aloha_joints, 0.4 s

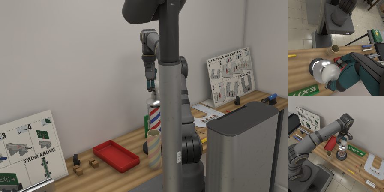R joints 32 24 11 63 0 100 -149, 453 -194 337, 29 -39 -87, -52 70 -49, 42, tips 12 12 105, 18 66 105, 3 65 105. Torso joints 516. Base. Camera -574 607 831, 75 -54 -39, -60 -80 -6
[0.556, 0.424, 0.185, 1.096, -0.007, 1.744, -2.593, 0.52, 0.012, 0.012, 0.105, 0.018, 0.066, 0.105, 0.003, 0.065, 0.105, 0.516, 0.000, 0.000, 0.000]

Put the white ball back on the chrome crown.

[0.478, 0.472, 0.042, 1.016, 0.122, 1.656, -1.567, 0.34, 0.018, 0.053, 0.090, 0.017, 0.038, 0.097, 0.004, 0.048, 0.099, 0.516, 0.000, 0.000, 0.000]
